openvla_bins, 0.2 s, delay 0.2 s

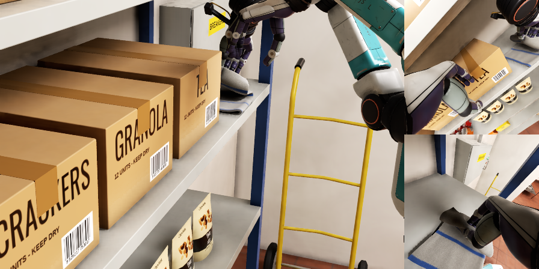R 46 -168 1578, -36 87 34, 20 -29 94, 0, tips 16 31 120, 21 45 118, 4 46 122, -12 47 120, -28 59 108. L 100 -160 1220, -17 90 40, 90 31 -31, 49, tips 15 -16 122, 21 -79 123, 4 -80 123, -12 -80 119, -28 -81 106. Camera 1804, 3 -94 -35

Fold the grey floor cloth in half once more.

125 147 126 127 128 128 0 128 129 128 128 128 128 128 128 128 128 128 128 127 127 128 128 128 128 128 128 128 133 128 128 128 128 128 128 128 128 128 128 128 128 128 128 128
